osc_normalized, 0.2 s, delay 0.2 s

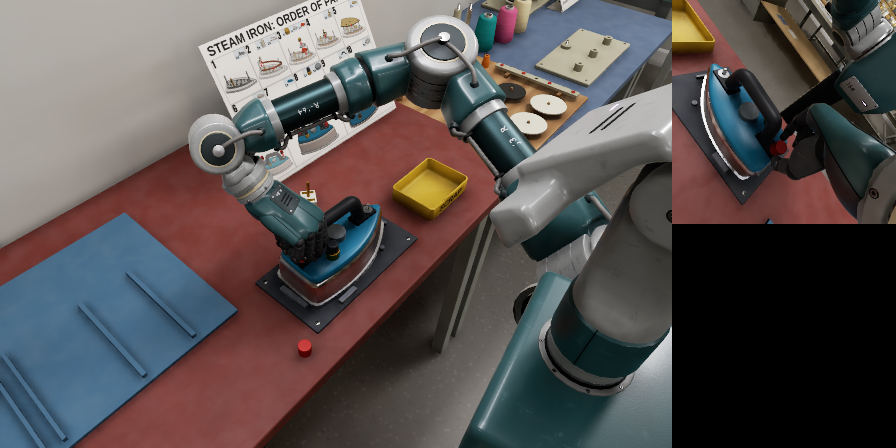R 443 -88 105, 0 1 -100, -96 -27 0, 14, tips 15 26 125, 15 68 125, 7 42 72, -10 39 65, -21 38 58. Base. Camera 113 308 707, 38 -57 -72, -83 -56 0

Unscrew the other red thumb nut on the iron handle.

[0.004, 0.001, 0.003, -0.001, 0.000, -0.205, 0.70, 0.000, 0.000, 0.000, 0.000, 0.000, 0.000, 0.000, 0.000, 0.000, 0.000, 0.000, 0.000, 0.000, 0.000, 0.000, 0.000, 0.000, 0.000]
